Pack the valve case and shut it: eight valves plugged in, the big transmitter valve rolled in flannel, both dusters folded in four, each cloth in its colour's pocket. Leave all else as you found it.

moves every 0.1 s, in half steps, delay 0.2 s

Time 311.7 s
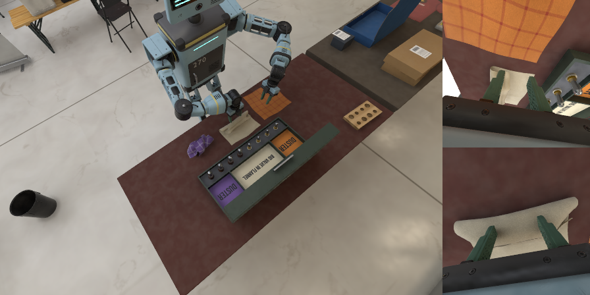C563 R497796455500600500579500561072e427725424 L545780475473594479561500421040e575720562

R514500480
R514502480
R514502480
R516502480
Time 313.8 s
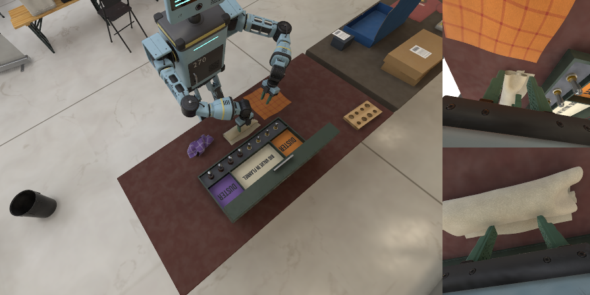C563 R511797437500600500579500561072e436724429 L545780475473594479561500421040e575720562

R500478498
R492472511
R481476525
R474482534
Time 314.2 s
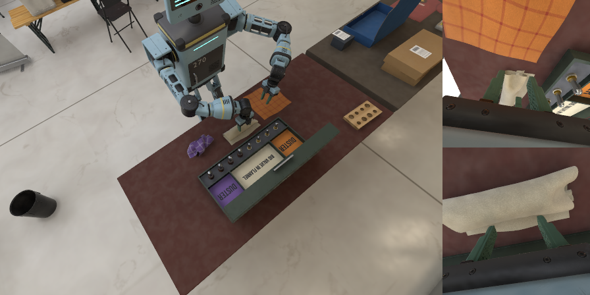C563 R510793437500600500579500561072e435722427 L545780475473594479561500421040e575720562

R469494539
R468506541
R471512540
R481518527
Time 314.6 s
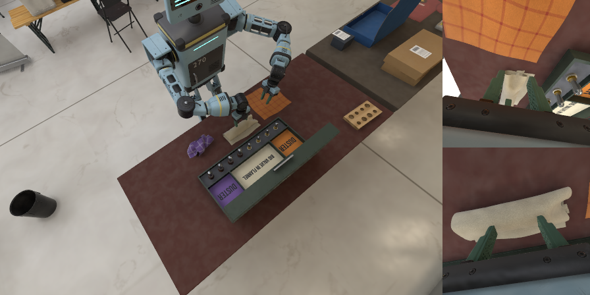C563 R505791444500600500579500561072e432721425 L545780475473594479561500421040e575720562

R492524511
R498522502
R500516498
R503510496
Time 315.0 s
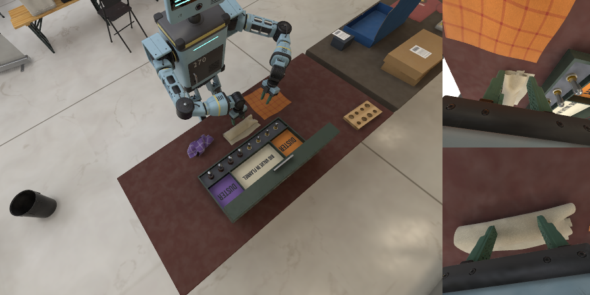C563 R502796449500600500579500561072e430724425 L545780475473594479561500421040e575720562

R500508498
hold
R500500498
R507496493
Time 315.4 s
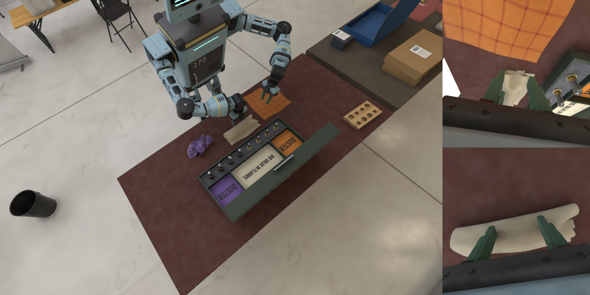C563 R502797448500600500579500561072e430725426 L545780475473594479561500421040e575720562

R513492486
R513492482
R513494482
R515496482
